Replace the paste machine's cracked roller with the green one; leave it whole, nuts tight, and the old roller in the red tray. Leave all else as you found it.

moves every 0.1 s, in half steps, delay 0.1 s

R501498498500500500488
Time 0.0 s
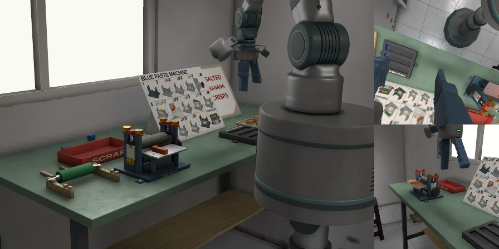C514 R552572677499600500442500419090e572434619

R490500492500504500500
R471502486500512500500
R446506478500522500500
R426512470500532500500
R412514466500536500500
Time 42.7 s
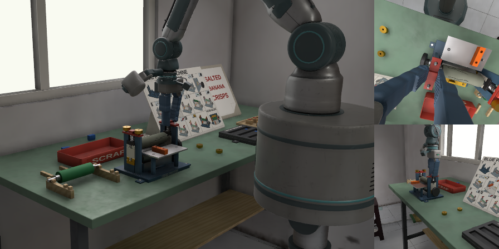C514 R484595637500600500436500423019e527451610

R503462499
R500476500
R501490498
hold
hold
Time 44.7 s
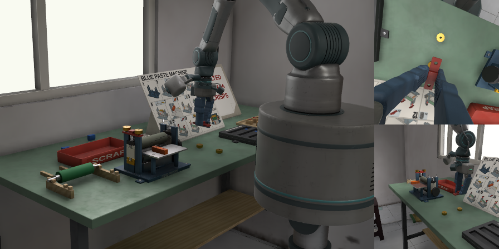C514 R514609686495600494437492423019e545465642

R540568562499500502500
R533564551
R525558538
R514544520502500501500
R505530504
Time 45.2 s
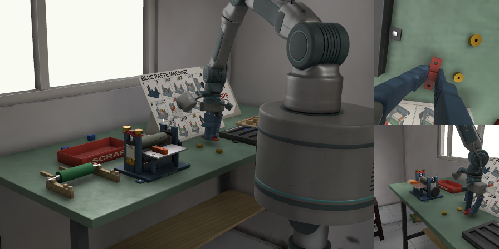C514 R523627700494600492437490423019e549483655

R501516498
R499508497500500500515
R501502498500500500508
hold
hold
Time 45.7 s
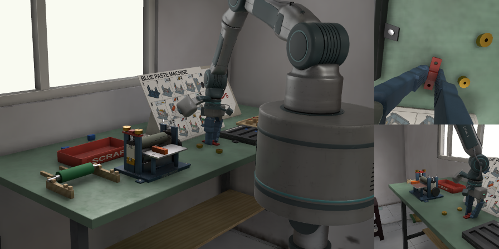C514 R523630701494600492437490423023e549488656

hold
hold
R497482495
R495462490
R489436483
R484422473
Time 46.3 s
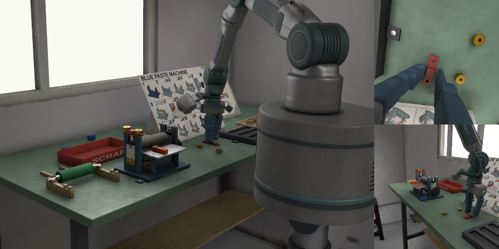C514 R522626699494600492437490423027e549485655

R474416457
R466422440
R457430428
R452436424500500500500
R450442422
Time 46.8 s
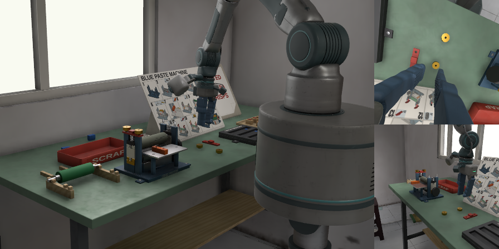C514 R513606686494600493437491423027e546467644

R451446420
R450450418
R448452417500500500500
R447456414
R447460414
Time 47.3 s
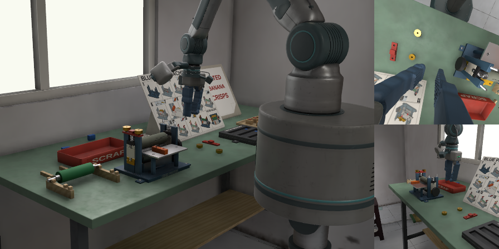C514 R500594666494600494437492423027e541454628

R445466412498500499500
R445474412
R448488417500500500500
R456502426
R467516447
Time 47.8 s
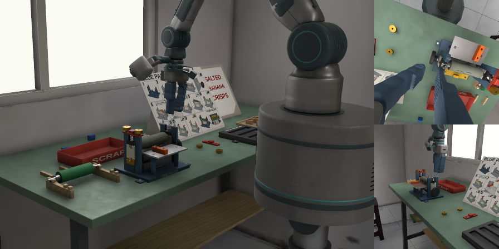C514 R485588644495600494437492423027e534447614

R482528466
R494546485
R499556496
R502550501
R504532501
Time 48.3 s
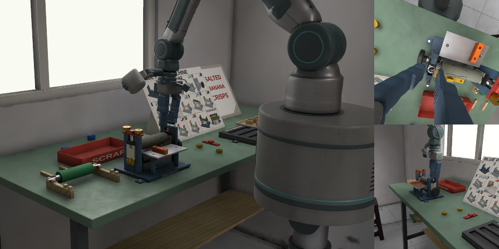C514 R482599638495600494437492423027e527453613

R504516501
R506508502
hold
hold
hold
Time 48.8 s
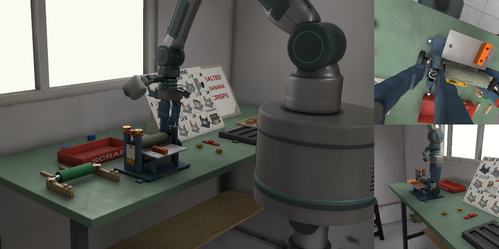C514 R482602639495600494437492423027e525456615

R501498498500500500484
hold
hold
hold
hold
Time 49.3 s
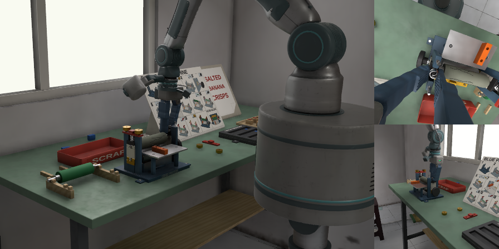C514 R482603639495600494437492423017e525456615

hold
R503490499
R503476499
R501456498
R503440499
R500436500
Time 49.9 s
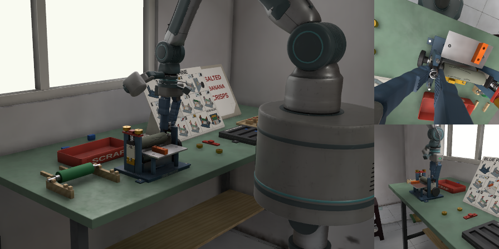C514 R482598639495600494437492423016e527453613

R503448499
R503468499
R503484499
R500494500
hold
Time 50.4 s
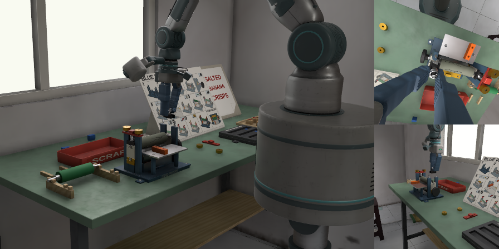C514 R482588639495600494437492423016e532447610

hold
hold
R517494512
R537492529
R559494550500500500500
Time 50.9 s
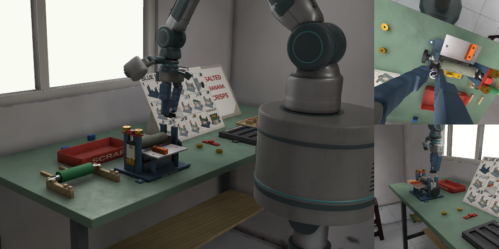C514 R484587641495600494437492423016e532447610

R576502564
R582514570
R584526571
R582538570
R581544567
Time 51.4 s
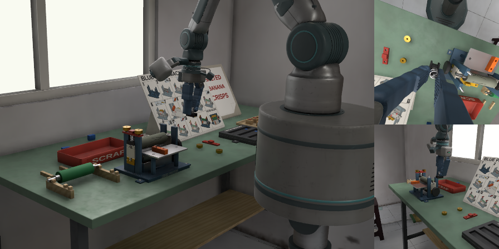C514 R503591657494600493437491423016e541447620

R577550564
R576554564
R574560563
R571562560
R569566559
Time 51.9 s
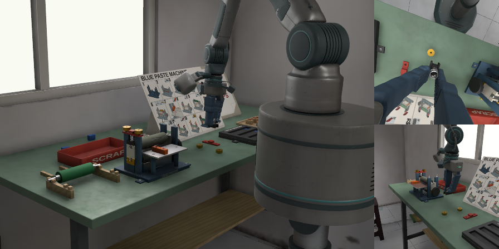C514 R523605675494600493437491423016e549457637

R565568556
R558570547
R545570536
R525558519
R509540505
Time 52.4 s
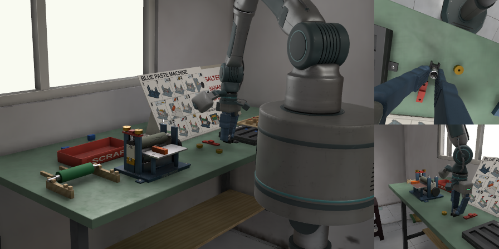C514 R538624687495600493437491423016e556473652

R501522498
R499512496500500500514
R499504497500500500511
hold
hold
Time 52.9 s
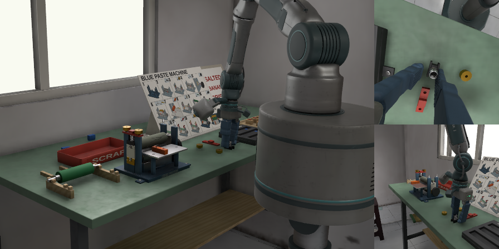C514 R538629688495600494437492423028e556478655

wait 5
R499496496
hold
hold
hold
R499480496
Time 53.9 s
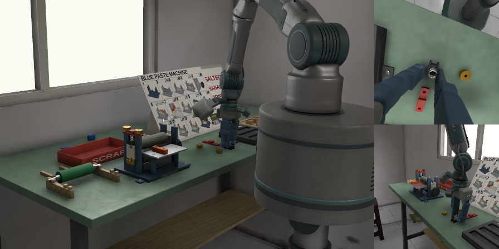C514 R538629687495600494437492423027e556478655

R498458493
R493440489502502501500
R486432485500506500500
R471426473501514498500
R454422461501520498540
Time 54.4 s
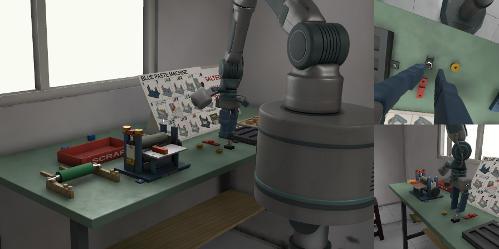C514 R536616685495600494434492425027e556469650

R441422448501522498540
R436426445501522498540
R431436441501524498529
R427442435501524498500
R424450432500524500500
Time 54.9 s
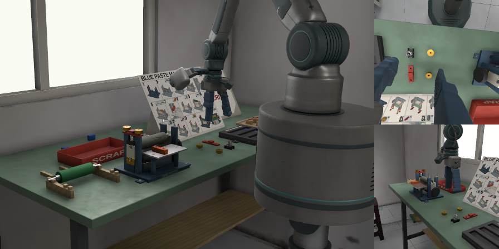C514 R520598672496600497420495440078e549454634

R422456431502524501500
R420464431500524500500
R416470429501524498500
R416476429501522498500
R417480427500522500500
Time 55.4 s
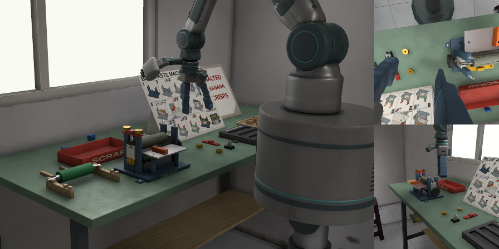C514 R498589655497600499409497459078e540447619

R418482426500524500500
R415486427500524500500
R415490427500524500500
R417494427500524500500
R417500427500524500500
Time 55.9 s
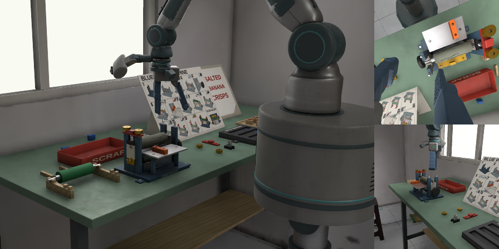C514 R476586636499600500402499480078e529447606

R418506430500522500500
R425512434500520500500
R436516445500518500500
R460520463500514500500
R481520481
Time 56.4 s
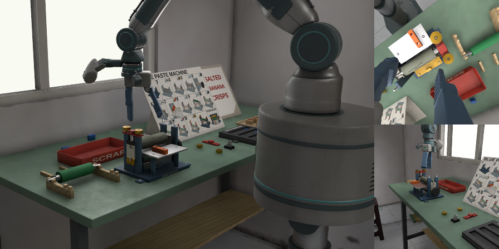C514 R456589620501600501400501499078e517454597

R496514494
R500508500
R502502501499500502500
hold
hold
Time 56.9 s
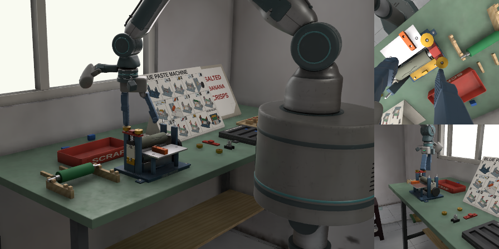C514 R454592618500600500400500500078e514457596

hold
hold
R503498503
R505498504
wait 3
R491498490
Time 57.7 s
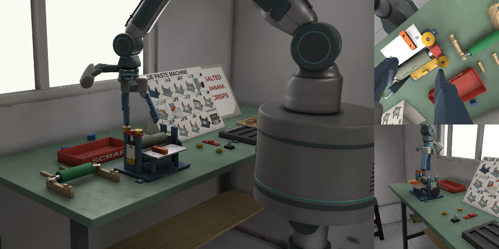C514 R455592619500600500400500500078e514457597

R481498481
R481498475
R489498471
R498498468
R503498467
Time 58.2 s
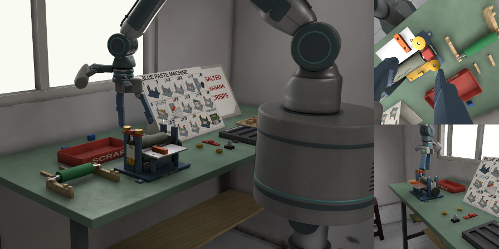C514 R451592615500600500400500500078e512458594

R504496470
R504498470
R508498471
R513498473
R524496481
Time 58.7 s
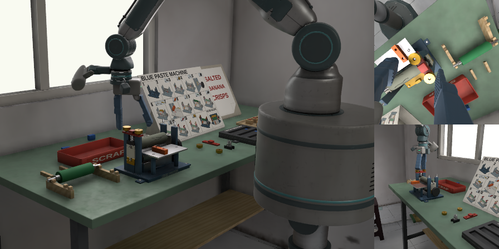C514 R451592607500600501400500500078e512457590

R530496491
R533496503
R532498511
R527498520
R520498528
